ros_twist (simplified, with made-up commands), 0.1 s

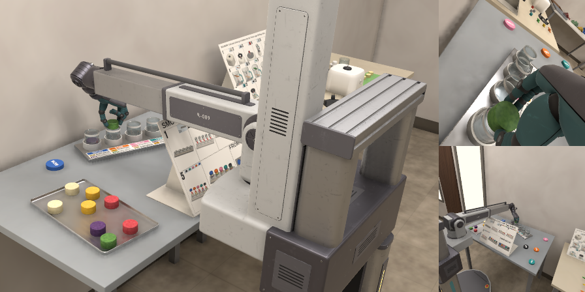R 804 -170 96, 0 0 -100, -31 -95 1, 35, tips 15 19 122, 24 70 123, 6 68 122, -8 29 64, -17 31 56. Base. Camera -549 1120 914, 51 -74 -44, -80 -59 6

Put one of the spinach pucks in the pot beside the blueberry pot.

twist: {linear: {x: -0.001, y: 0.000, z: -0.030}, angular: {x: 0.00, y: 0.00, z: 0.00}}
gripper: {position: 0.020}
thumb: {thumb_x: 0.000, thumb_y: 0.000, thumb_z: 0.000}
index: {index_x: 0.000, index_y: 0.000, index_z: 0.000}
middle: {middle_x: 0.000, middle_y: 0.000, middle_z: 0.000}
ring: {ring_x: 0.000, ring_y: 0.000, ring_z: 0.000}
little: {little_x: 0.000, little_y: 0.000, little_z: 0.000}
cmd_vel: {linear: {x: 0.000, y: 0.000}, angular: {z: 0.00}}
